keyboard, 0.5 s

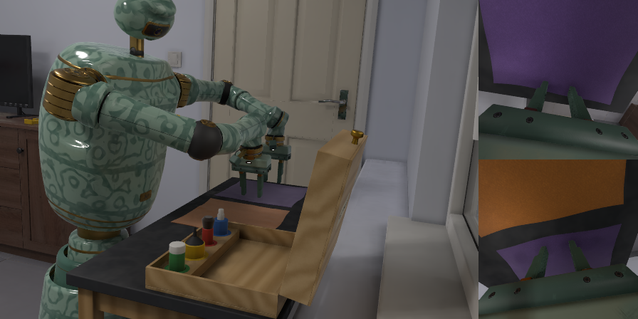R 57 367 1344, 7 98 18, -93 0 36, 41. L 135 370 1545, 0 100 -1, -93 1 37, 39. Base. Camera 394, 1 19 98, 100 -5 0

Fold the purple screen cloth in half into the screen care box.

R> a1 f15 x3 L> d1 f13
